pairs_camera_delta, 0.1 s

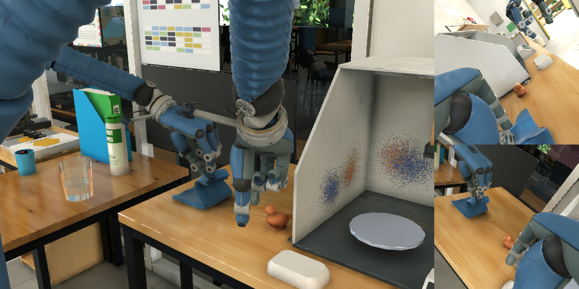R 68 126 922, -7 94 34, 33 -30 89, 42, tips 26 28 198, 27 121 200, 11 70 120, -19 65 106. L -32 80 1319, 35 91 21, -77 16 62, 0, tips 26 -63 197, 30 -90 200, 11 -72 101, -19 -69 90. Camera 585, -3 -95 -31

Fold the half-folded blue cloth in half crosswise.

R: position x=+0 y=+0 z=+0 rotation rx=-0.2 ry=+0.0 rz=+0.0 thumb thumb_x=+0 thumb_y=+0 thumb_z=+0 index index_x=+0 index_y=+0 index_z=+0 middle middle_x=+0 middle_y=-1 middle_z=+0 ring ring_x=+0 ring_y=+0 ring_z=+0 | L: position x=-31 y=+25 z=+35 rotation rx=-6.6 ry=+2.8 rz=-7.8 thumb thumb_x=+4 thumb_y=-24 thumb_z=-9 index index_x=+5 index_y=+27 index_z=-11 middle middle_x=+0 middle_y=+0 middle_z=+0 ring ring_x=+0 ring_y=+0 ring_z=+0
